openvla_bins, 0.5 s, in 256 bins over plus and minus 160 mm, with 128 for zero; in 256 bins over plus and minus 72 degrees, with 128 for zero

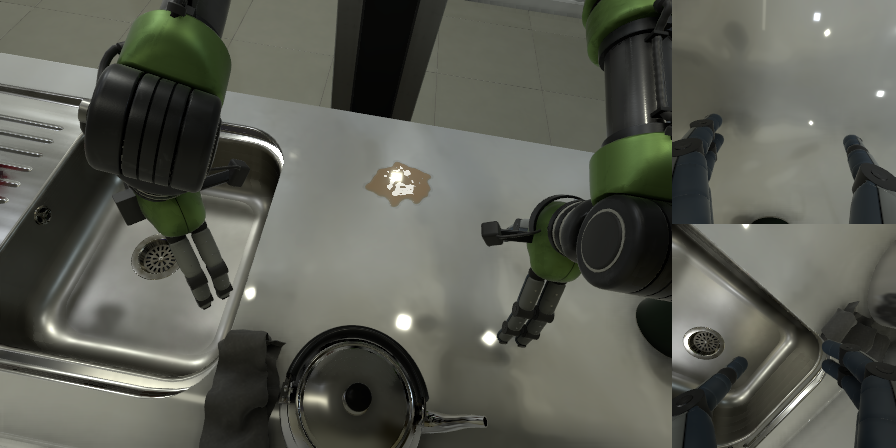R -171 50 474, -2 70 71, 59 58 -56, 81, tips 0 -49 146, 12 49 147, -12 49 147. L 233 77 519, -6 52 85, 17 -83 53, 126, tips 0 75 145, 12 -74 147, -12 -74 147. Camera 1410, 6 -52 -85

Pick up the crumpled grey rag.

150 158 105 117 88 80 105 128 136 128 128 120 128 128 120 128 128 128 128 128 128 128 255 128 128 128 128 128 128 128 128 128
